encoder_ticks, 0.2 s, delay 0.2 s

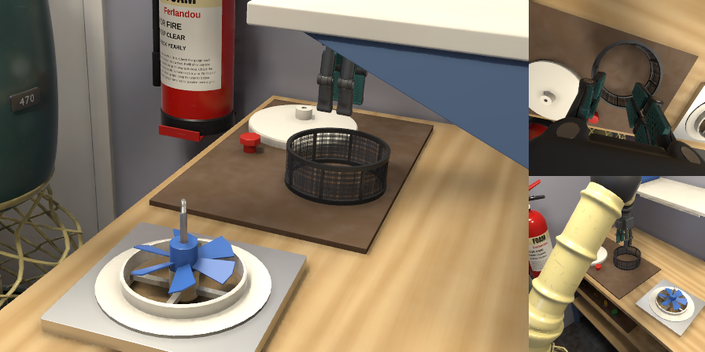R joints 141 -2 43 91 -28 -61 45, 697 152 901, -1 -1 -100, 12 -99 1, 46. Torso joints 405. Camera 1094 -802 1242, -43 80 -42, 87 49 4
3654,2022,2539,3083,1731,1354,2560,46,405

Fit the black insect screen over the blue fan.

3619,1966,2551,3040,1735,1371,2579,46,406
